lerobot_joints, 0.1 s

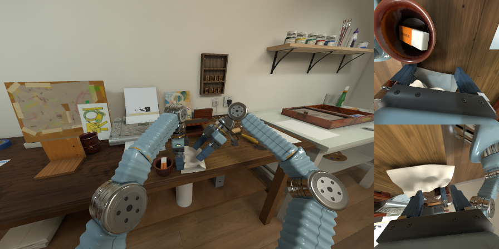R joints 60 43 108 83 -29 90 -43, 469 -199 73, 8 67 -74, -99 12 0, 67. L joints -40 57 11 30 -22 107 -58, 516 -126 13, -1 -3 -100, 98 -18 0, 94. Torso joints 249. Camera 62 -29 389, 88 -26 -40, -29 -96 0
{"right_j1.pos": 60.1, "right_j2.pos": 43.4, "right_j3.pos": 108.5, "right_j4.pos": 83.2, "right_j5.pos": -29.1, "right_j6.pos": 89.5, "right_j7.pos": -42.9, "right_grip.pos": 71, "left_j1.pos": -40.0, "left_j2.pos": 56.6, "left_j3.pos": 10.5, "left_j4.pos": 29.6, "left_j5.pos": -21.9, "left_j6.pos": 107.1, "left_j7.pos": -57.5, "left_grip.pos": 100, "t1.pos": 249.4}

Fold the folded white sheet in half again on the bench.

{"right_j1.pos": 58.8, "right_j2.pos": 41.3, "right_j3.pos": 105.4, "right_j4.pos": 79.4, "right_j5.pos": -31.2, "right_j6.pos": 90.8, "right_j7.pos": -42.3, "right_grip.pos": 100, "left_j1.pos": -40.0, "left_j2.pos": 56.6, "left_j3.pos": 10.5, "left_j4.pos": 29.7, "left_j5.pos": -22.0, "left_j6.pos": 106.9, "left_j7.pos": -57.5, "left_grip.pos": 100, "t1.pos": 249.3}
